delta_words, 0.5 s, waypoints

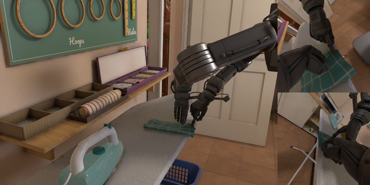R 274 474 1037, -17 98 -1, -74 -14 -66, 0, tips 28 66 79, 24 92 102, 4 34 54, -8 31 49, -19 31 46. L 196 450 984, -9 98 -19, -26 -21 -94, 11, tips 12 -29 104, 18 -52 105, 3 -53 105, -11 -53 102, -23 -55 92. Base. Camera 1366, 0 30 95, 100 0 0

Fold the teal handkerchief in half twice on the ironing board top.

R right 0t500501500i500500500m500499500r500500500l500500500 L right 3 down 20 tipaway 0 open 4t500503501i500499500m500500500r500500500l500499500
